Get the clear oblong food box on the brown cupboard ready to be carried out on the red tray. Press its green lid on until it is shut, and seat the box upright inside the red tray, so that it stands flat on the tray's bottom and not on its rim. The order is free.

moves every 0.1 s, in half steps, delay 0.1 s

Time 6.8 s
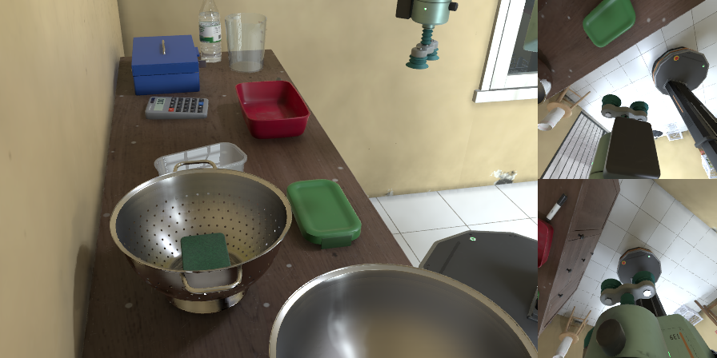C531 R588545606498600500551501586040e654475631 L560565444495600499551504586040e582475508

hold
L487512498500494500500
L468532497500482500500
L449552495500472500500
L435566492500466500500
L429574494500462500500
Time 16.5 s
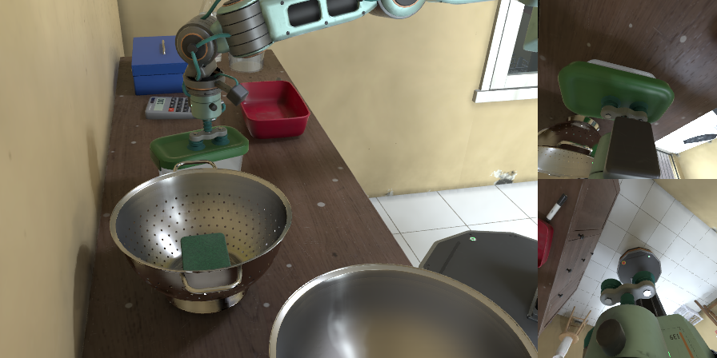C531 R588545606498600500551501586040e654475631 L475610462497600502584502554000e554545479

hold
L501472507e500484500
L505448518
L512440539501486498500
L521448557501472498500
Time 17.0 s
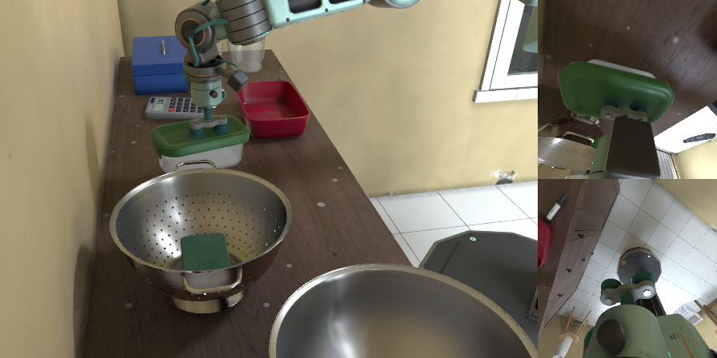C531 R588545605498600500551501586040e654476631 L475604464497600501584502554000e554541480

L525462571501464498500
L527476576502462496500
L529486577502462496500
L531492578501462498500
L531496578501462498500
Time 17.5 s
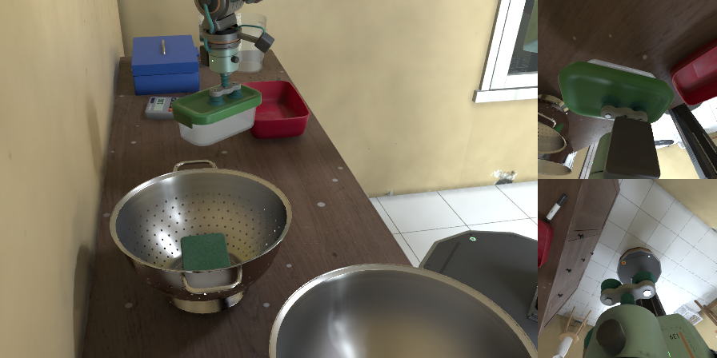C531 R588545606498600500551501586040e654476631 L482596483497600501562501579000e554520496

L531498578499462497500
L530500579501462498500
L530502579501462498500
L528504579501462498500
L526504578501464498500
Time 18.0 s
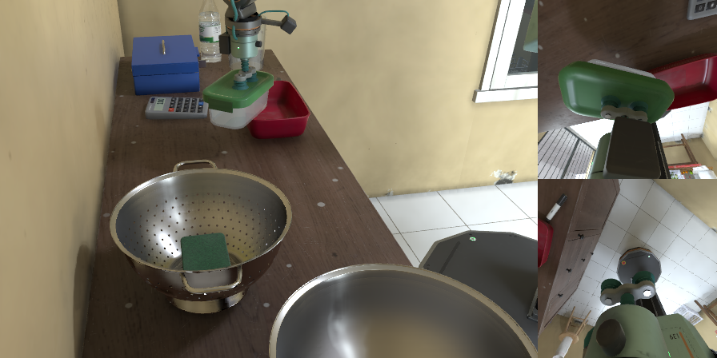C531 R588545606498600500551501586040e654476631 L491597503498600501530500595000e558507513

L528502579501464498500
L530498579501462498500
L529496581501462498500e520478541
L525496580503464499500e519482538
L528500579503462499500
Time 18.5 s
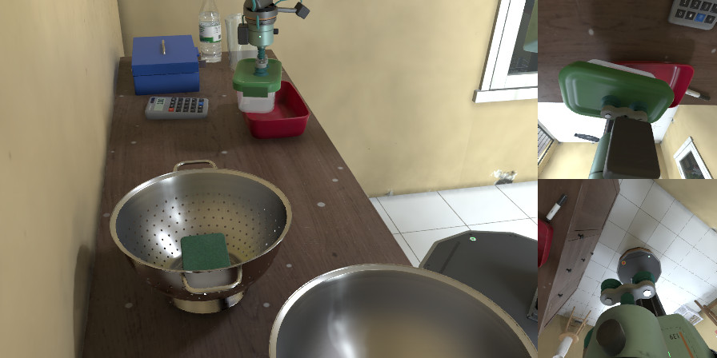C531 R588545606498600500551501586040e654476631 L498597521499600500500500600000e563501525

L528506574501464498500
L522512555501478498500
L513516533
L505512513
hold
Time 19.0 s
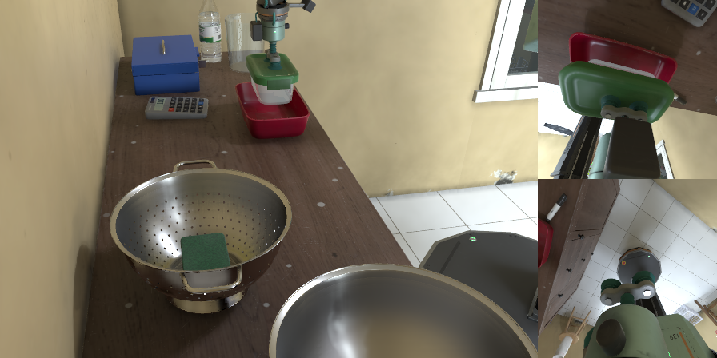C531 R588545606498600500551501586040e654475631 L505599538499600501476499597000e567499532

hold
hold
L498526499
L498556499
L496570500
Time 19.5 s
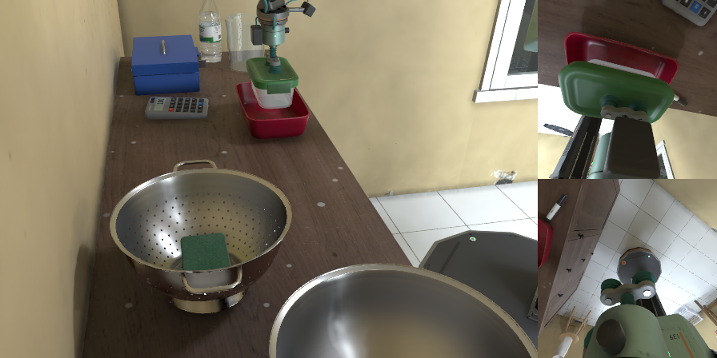C531 R589545606497600500551501586040e654475631 L505603538499600501477499597000e566500533

L496564500
L500546500
L504526502
L504510502
L502504501
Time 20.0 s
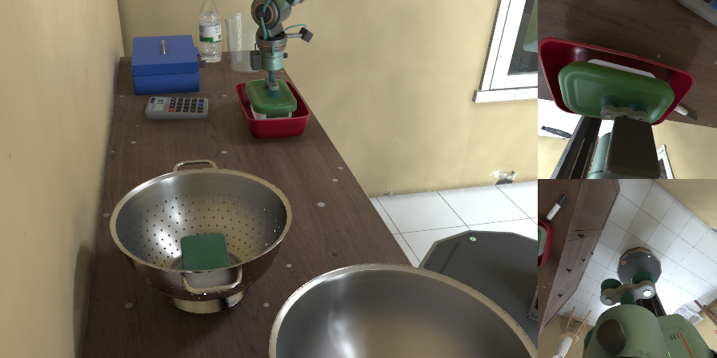C531 R588545606498600500551501586040e654475631 L505615538499600501477499597000e561509534

L498504499
hold
L498504499500500500530
L498502499
L498498499
L498492499
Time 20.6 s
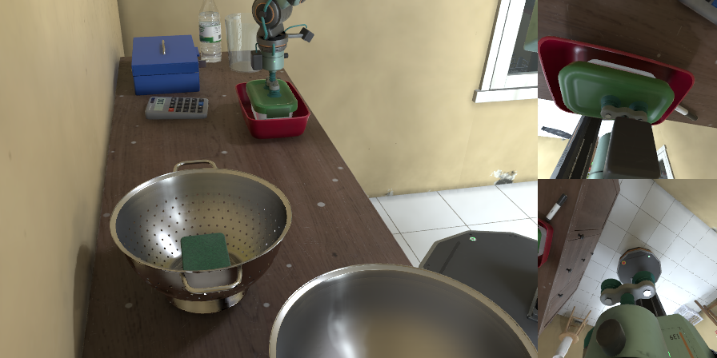C531 R589545606498600500551501586040e654476631 L505615538499600501477499597040e561509534

L500484500
L503466499
L504444500
L513424502
L518416504
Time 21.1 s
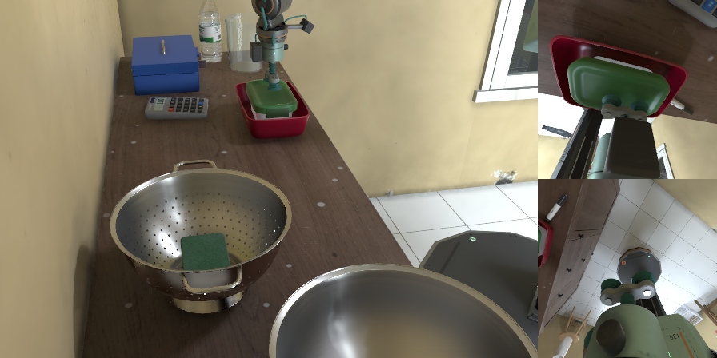C531 R588545606498600500551501586040e654475631 L505610538499600501477499597040e564504533

L528420503
L530436502
L521464502
hold
L500500500
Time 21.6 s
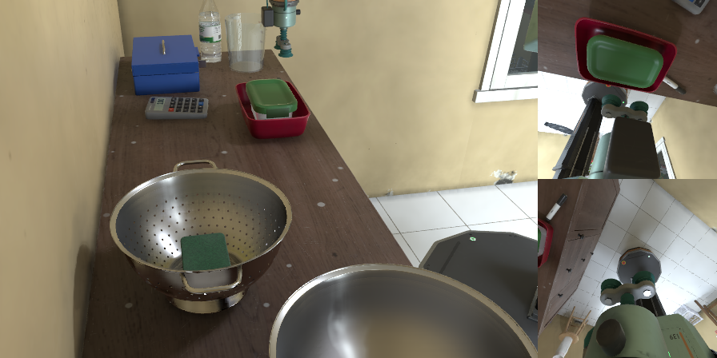C531 R589545606498600500551501586040e654475631 L511591539499600501477499597040e573491533

hold
hold
hold
hold
hold
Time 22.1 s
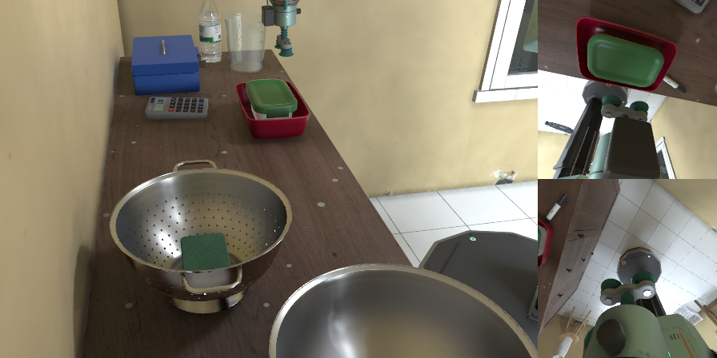C531 R588545606498600500551501586040e654475631 L511591539499600501477499597040e573490533

hold
hold
hold
hold
hold
